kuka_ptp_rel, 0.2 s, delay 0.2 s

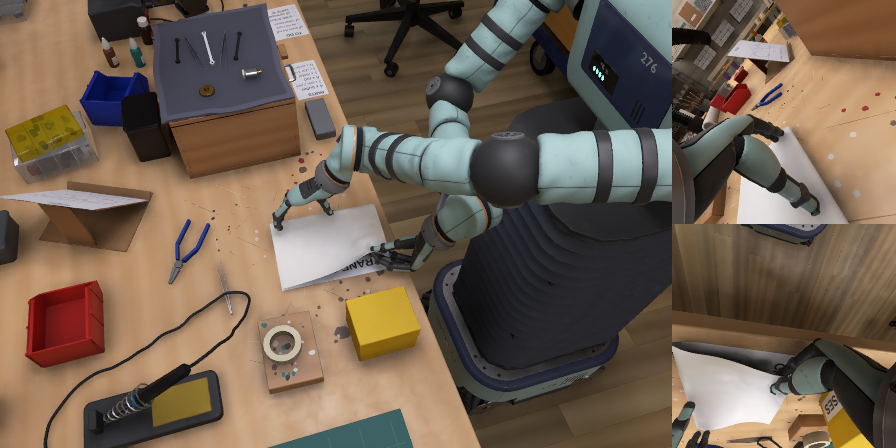R joints 45 7 -63 91 32 -114 -28, 469 9 777, 85 -46 -27, -5 45 -89, 0, tips 11 35 106, 18 43 106, 2 39 106. L joints 96 1 -111 52 78 -58 109, 580 -103 780, 1 0 -100, -100 2 -1, 81, tips 13 10 103, 18 -89 104, 4 -90 105. Torso joints 225. Camera 669 473 1602, -14 -55 -83, -96 27 -1

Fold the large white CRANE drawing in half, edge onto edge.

R: PTP_REL {A1 0.04, A2 0.05, A3 -0.08, A4 -0.20, A5 -0.02, A6 0.30, A7 -0.04}
L: PTP_REL {A1 -3.25, A2 -1.20, A3 3.93, A4 -3.52, A5 -3.49, A6 -0.57, A7 -2.49}
